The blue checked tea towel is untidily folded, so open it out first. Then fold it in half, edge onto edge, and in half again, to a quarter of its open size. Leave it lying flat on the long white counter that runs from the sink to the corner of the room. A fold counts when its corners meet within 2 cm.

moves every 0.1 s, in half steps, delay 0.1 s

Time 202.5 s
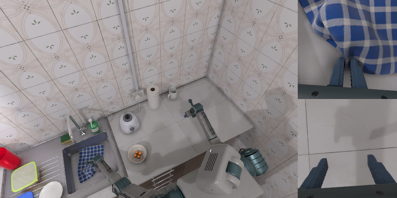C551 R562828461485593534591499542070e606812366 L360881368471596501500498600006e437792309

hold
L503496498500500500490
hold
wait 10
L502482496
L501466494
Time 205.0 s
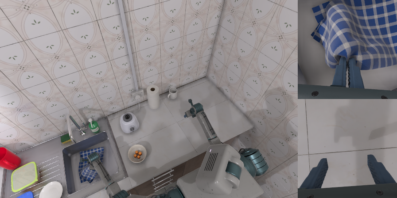C551 R562828461485593534591499542070e606812366 L360849364468594509506493600004e433798287

L511406484512516509500
L509406485514518510500
L506408487512520516500
L505410485512522523500
L505412485511524526500
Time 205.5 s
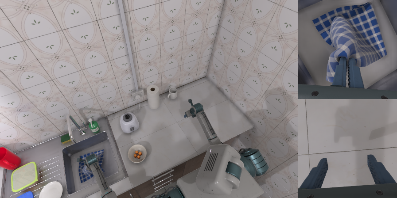C551 R562828461485593534591499542070e606812366 L361831361462590521519486597004e429796273

L508414486511526529500
L508414486511526529500
L509416488512528530500
L511416491512528530500
L514418492512528530500
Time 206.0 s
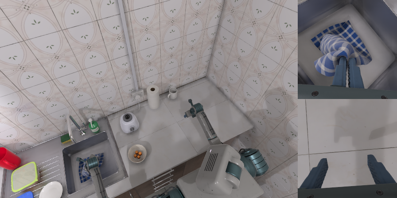C551 R562828461485593534591499542070e606812366 L362817359451581533537485592004e424790258

L515420493512526530500
L515424493511526529500
L514434496510522524500
L512448497507518519500
L509466499506512513500
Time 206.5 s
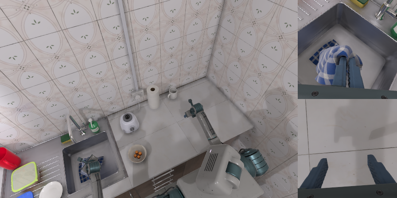C551 R562827461485593534591499542070e606812366 L364802358443567548555488583004e420781245

hold
hold
hold
hold
hold
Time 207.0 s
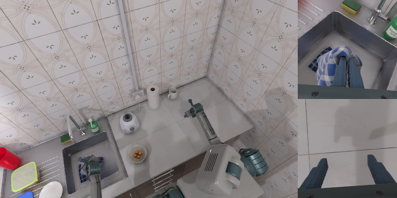C551 R562828461485593534591499542070e606812366 L364801358442565550558488581004e419779243

hold
hold
hold
hold
hold
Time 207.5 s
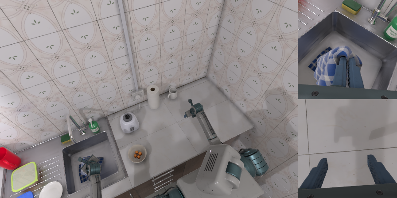C551 R562828461485593534591499542070e606812366 L364800358442565550558488581004e419779243

hold
hold
E498498
E489481
E473452
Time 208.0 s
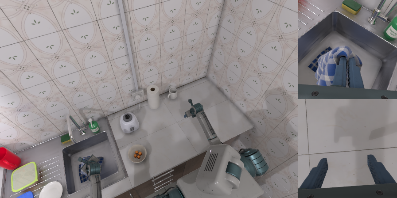C551 R562828461485593534591499542070e606812366 L364800358442565550558488581004e419779243

E456421
E447405
E450411
E465438
hold
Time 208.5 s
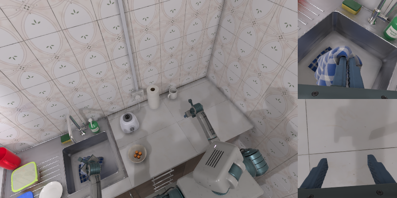C551 R562828461485593534591499542070e606812366 L364800358442565550558488581004e419779243

hold
hold
hold
hold
hold
L504476498502502504500
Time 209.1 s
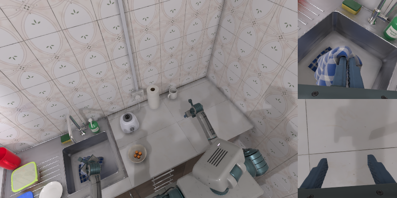C551 R562828461485593534591499542070e606812366 L364800358442565550558488581004e419779243

L504454498503502508500
L507422498505504513500
L510400495508504515500
L511384497509506519500
L510376498511506521500
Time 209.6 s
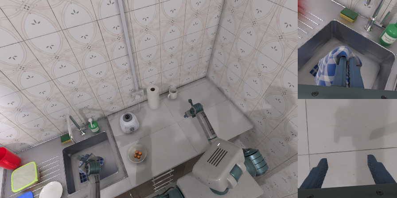C551 R562828461485593534591499542070e606812366 L365785358438557554560491579004e414770240

L510372501511506521500
L510372501511506521500
L510372504509506522500
L512374505509506522500
L514376505511508524500
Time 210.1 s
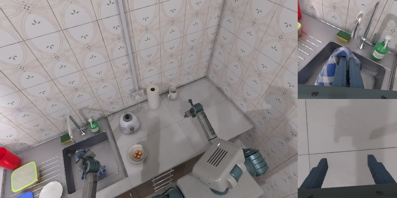C551 R562828461485593534591499542070e606812366 L366761359433545559564495576004e407751236

L514378505512508522500
L517376505512508522500
L516376504511506521500
L517374505511506518500
L517374505512508517500
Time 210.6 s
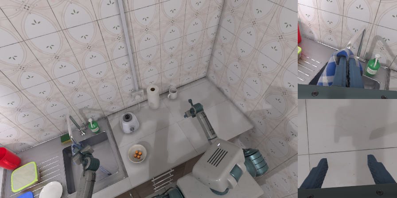C551 R562827461485593534591499542070e606812366 L368738360431531565568499573004e404733234

L519376509512510514500e495486509
L522378512513510512500
L523380516515512511500
L523382519515512511500
L523382525513512512500
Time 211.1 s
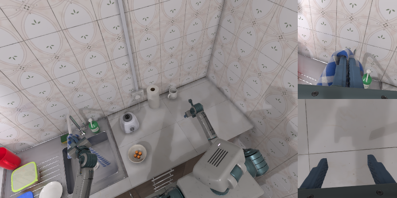C551 R562827461485593534591499542070e606812366 L371717363433522571573498569004e403737239

L526380527513510512500
L529380530513510512500
L534380531513510512500
L532380533515510511500
L532380533515510511500
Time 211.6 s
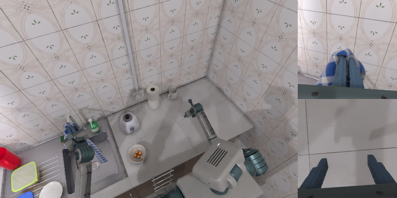C551 R562828461485593534591499542070e606812366 L376693369438510578578498563004e402754264

L532380536515510511500
L531382537513510512500
L529396533512510511500
L525416526509508508500
L517444514
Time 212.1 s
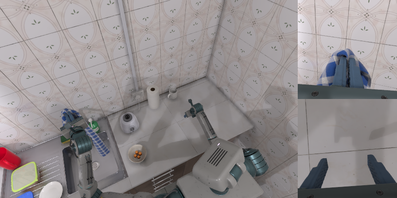C551 R562828461485593534591499542070e606812366 L380675376442501581581499558004e405754291

hold
hold
L503494497501500501500
hold
hold
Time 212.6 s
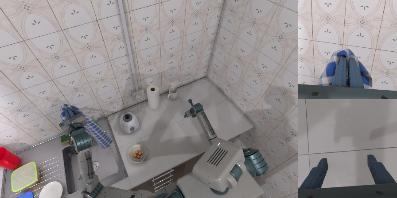C551 R562827461485593534591499542070e606812366 L381671377443499582582499557004e405753296

L506496500
hold
hold
hold
hold
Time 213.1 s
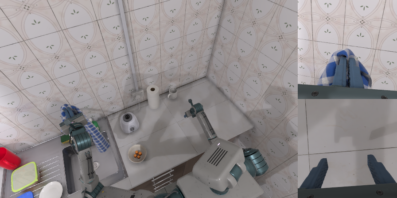C551 R562828461485593534591499542070e606812366 L381671377443499582582499557004e406754296

hold
hold
hold
hold
hold
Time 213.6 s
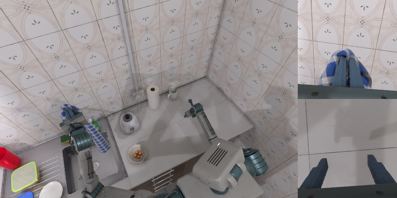C551 R562828461485593534591499542070e606812366 L381671377443499582582499557004e406754296

hold
hold
hold
hold
hold
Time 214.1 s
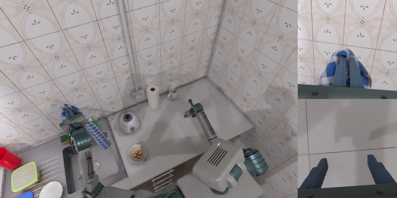C551 R562828461485593534591499542070e606812366 L381671377443499582582499557004e406754296

hold
hold
hold
hold
hold
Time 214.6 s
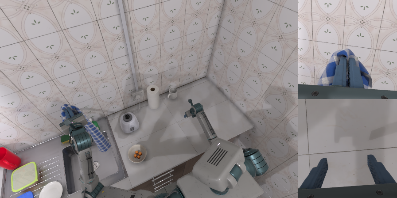C551 R562828461485593534591499542070e606812366 L381671377443499582582499557004e406754296

hold
hold
hold
hold
hold
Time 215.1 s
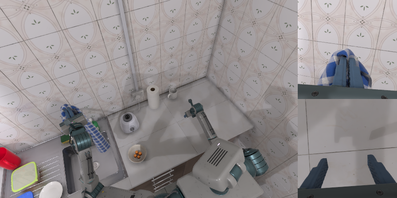C551 R562828461485593534591499542070e606812366 L381671377443499582582499557004e406754296

hold
hold
hold
hold
hold
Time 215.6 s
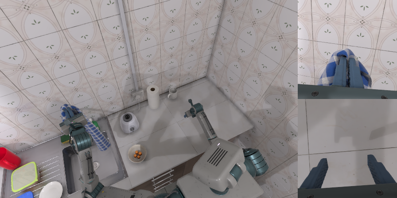C551 R562828461485593534591499542070e606812366 L381671377443499582582499557004e406754296

hold
hold
hold
hold
hold
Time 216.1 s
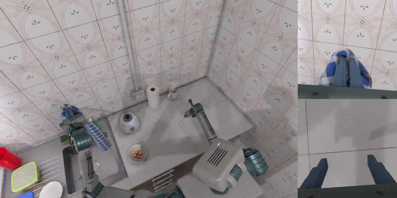C551 R562828461485593534591499542070e606812366 L381671377443499582582499557004e406754296

hold
hold
hold
hold
hold
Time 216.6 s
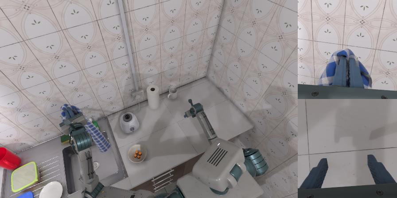C551 R562828461485593534591499542070e606812366 L381671377443499582582499557004e406754296

hold
hold
hold
hold
hold
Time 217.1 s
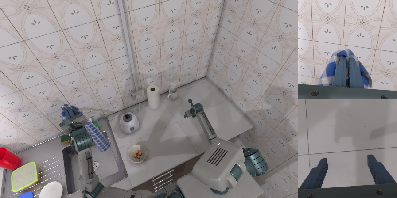C551 R562828461485593534591499542070e606812366 L381671377443499582582499557004e406754296

hold
hold
hold
hold
hold
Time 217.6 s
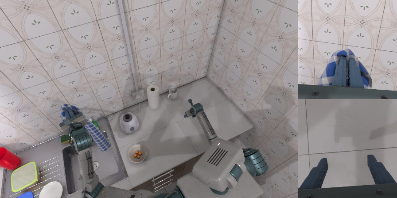C551 R562828461485593534591499542070e606812366 L381671377443499582582499557004e406754296

hold
hold
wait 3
L520496505501504501500
L540496510501508501500
L567496522500514500500
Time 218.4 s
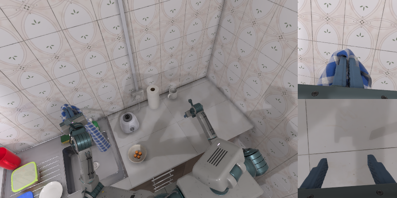C551 R562827461485593534591499542070e606812366 L384671378444499583583499556004e406754297

L589494528500518500500
L603494536500520500500
L610494537500522500500
L612494539500524500500
L612494539500524500500
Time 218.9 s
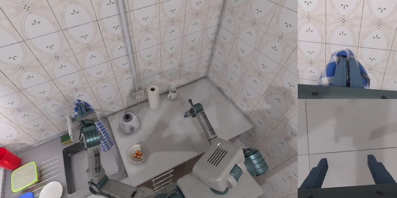C551 R562828461485593534591499542070e606812366 L403671385456499590590499544004e412756310

L610496537501524501500
L609496536501522501500
L609500536500522500500
L609500536500522500500
L609498536500524500500
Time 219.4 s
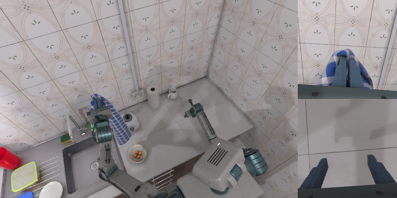C551 R562828461485593534591499542070e606812366 L423671393470499595595499530004e423759328

L610496534500524500500
L610496534500524500500
L610498534500524500500
L610500534500522500500
L610504532500522500500
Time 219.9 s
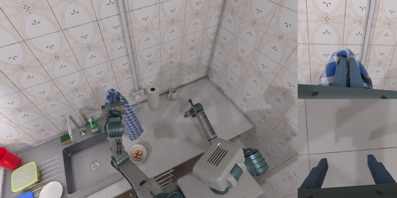C551 R563828461485593534591499542070e606812366 L442672400483499599599499517004e440760344

L610506532500522500500
L609508530501522501500
L607510532501524501500
L607510532500524500500
L607510532500524500500
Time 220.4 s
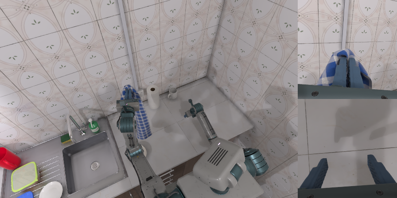C551 R563828461485593534591499542070e606812366 L464674408500499600600499500004e462763356

L607512532500522500500
L607514529501522499500
L606516528501522499500
L604516526501522499500
L603516525500522500500
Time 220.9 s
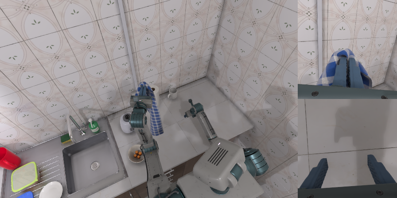C551 R563828461485593534591499542070e606812366 L485677415514499599599499486004e486766361

L590514521500520500500
L573512516500516500500
L546506510
L523502502
hold
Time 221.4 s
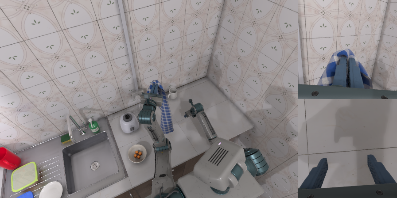C551 R563828461485593534591499542070e606812366 L496679418522499597597499478004e503767362

hold
hold
hold
R500496497
hold
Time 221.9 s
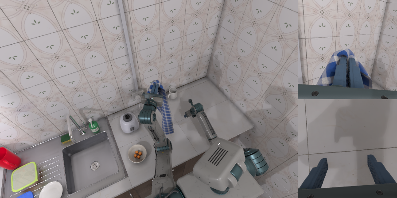C551 R563828461485593534591499542070e606812366 L496680418522499597597499478004e503767362

L497498494
hold
hold
L497498494
hold
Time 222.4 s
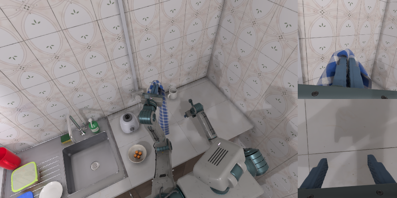C551 R563828461485593534591499542070e606812366 L496680418522499597597499478004e503767362

hold
hold
hold
E489501
E466504
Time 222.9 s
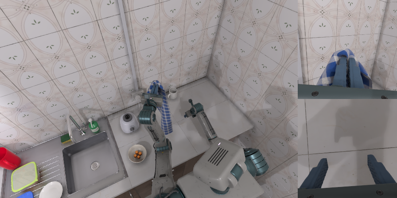C551 R563828461485593534591499542070e606812366 L496680418522499597597499478004e503767362

E442507
E432508
E445506
hold
hold
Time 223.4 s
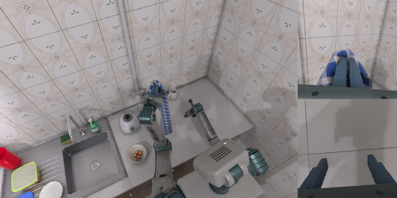C551 R563828461485593534591499542070e606812366 L496680418522499597597499478004e503767362

hold
hold
hold
hold
hold
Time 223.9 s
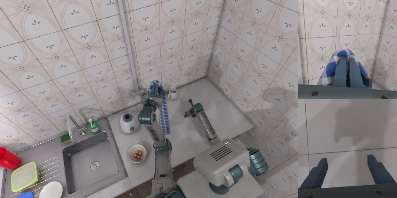C551 R563828461485593534591499542070e606812366 L496680418522499597597499478004e503767362

hold
hold
hold
hold
hold
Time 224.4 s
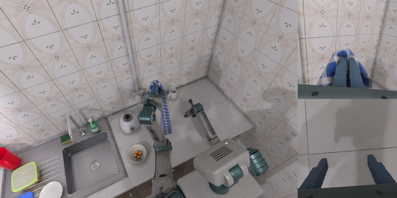C551 R563828461485593534591499542070e606812366 L496680418522499597597499478004e503767362

hold
hold
hold
hold
hold
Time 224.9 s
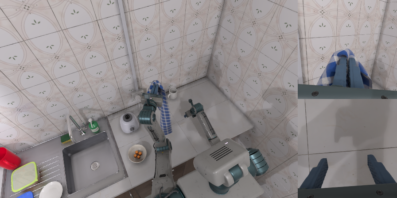C551 R563828461485593534591499542070e606812366 L496680418522499597597499478004e503767362

hold
hold
hold
hold
hold
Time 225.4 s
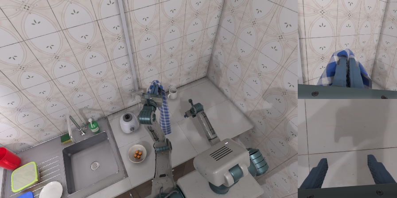C551 R563828461485593534591499542070e606812366 L496680418522499597597499478004e503767362

hold
hold
hold
hold
hold
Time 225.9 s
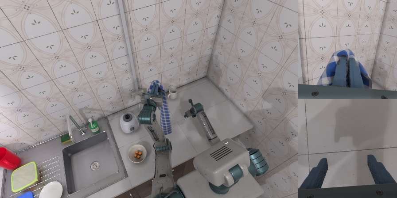C551 R563828461485593534591499542070e606812366 L496680418522499597597499478004e503767362

hold
hold
hold
hold
hold
hold
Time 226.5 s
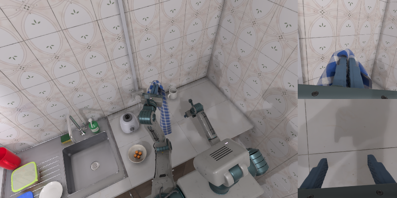C551 R563828461485593534591499542070e606812366 L496680418522499597597499478004e503767362

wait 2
R500492496504496502500 L497494496
R498488495506490505500 L496492496
R497480492513482511500 L491488496
R496476489516476512500 L487484494
R495472487519472516500 L485482495502498501500
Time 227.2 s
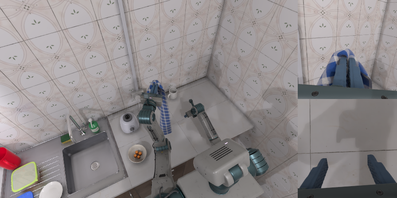C551 R562825460477590538587501550070e610813365 L495678418522499597597499478004e501766362

R494472486519470516500 L485480495
R492470485521468517500 L485480495
R491472482521468517500 L487480496500498500500
R489472481521468517500 L487480496
R488474479520470519500 L487478496500498500500
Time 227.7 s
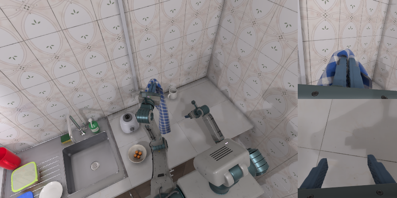C551 R561821457461582542576502565070e620814361 L493675418521499598598499479004e495764363

R487474480520470519500 L487478496
R486476480520470519500 L487478496
R486476480521468517500 L487480496501498498500
R484478479519468516500 L487478496
R485478477518468518500 L487478494
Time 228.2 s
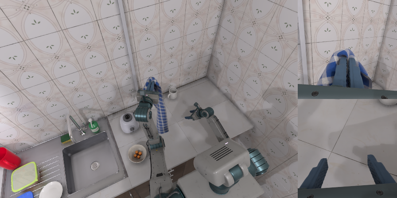C551 R559817454443571542560501580070e630814358 L490672418520499598598499480004e491761364

R485478477517468520500 L489478495502498501500
R484480474514468520500 L488480496
R481480471511468523500 L488480496
R478480467506468523500 L488478496500498500500
R475482465506468523500 L488478496
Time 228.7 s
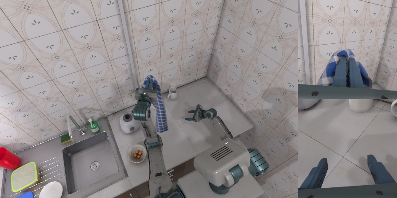C551 R556813449426558534542501591070e637812356 L488668418519499598598499481004e487758365

R471482464506468523500 L488478496
R469480463506468523500 L488478496
R466480461506466523500 L490478497
R466480461506466525500 L490478497
R462482459506466525500 L492478498
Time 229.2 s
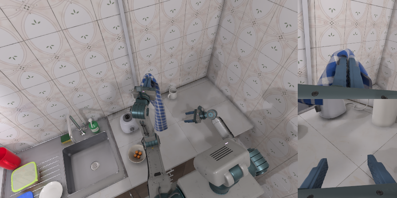C551 R550810442412545518521502598070e638812356 L486665418518499598598499482004e484754366

R463482457506468525500 L492478498
R461484456506468523500 L492478498502498501500
R461484456506468523500 L492478498
R465486463506472519500 L492480498
R471488468505478516500 L494484499
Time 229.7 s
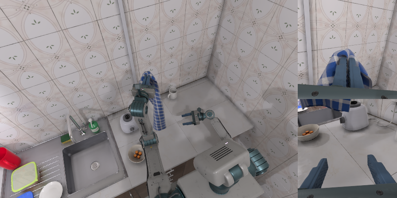C551 R542807434404529498498500600070e633814356 L485661419518499598598499482004e482750367

R482490478504486511500 L495488497501500498500
hold
hold
hold
hold
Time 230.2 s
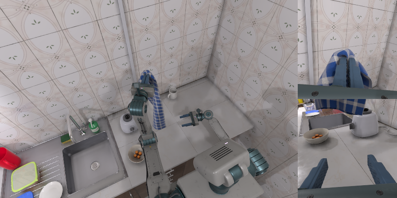C551 R541807432403525494493498600070e631814356 L485660419518499598598499482004e481750367

L500498496
hold
hold
R497496496
R495496497 L500496496500500500500
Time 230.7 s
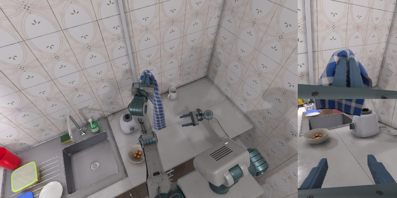C551 R541807432403525494493498600070e631814356 L485660419518499598598499482004e481750367

hold
hold
hold
hold
hold
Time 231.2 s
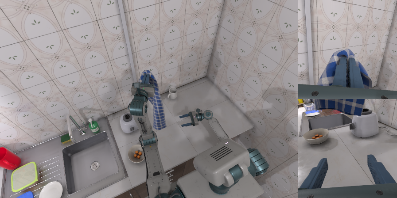C551 R540807432403525494493498600070e630814356 L485660419517499598598499483004e481749367

E493506
E479521
E466534
E466534
hold
